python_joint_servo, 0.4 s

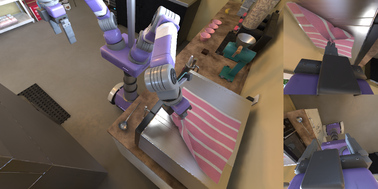R joints -39 33 -3 54 -15 104 34, 429 10 482, 0 0 -100, 0 -100 0, 94. L joints 30 24 3 62 -52 87 -44, 371 599 377, -27 47 -84, -38 -85 -36, 2. Torso joints 361. Camera 648 576 825, -46 -29 -84, -61 79 6
right.servo_j([-0.673, 0.581, -0.044, 0.941, -0.264, 1.823, 0.594])
right.gripper.move(0.094)
left.servo_j([0.529, 0.414, 0.054, 1.079, -0.907, 1.521, -0.776])
left.gripper.move(0.002)
torso.move(0.361)

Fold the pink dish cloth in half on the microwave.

left.servo_j([0.697, 0.254, 0.018, 1.271, -0.751, 1.274, -0.668])
left.gripper.move(0.005)
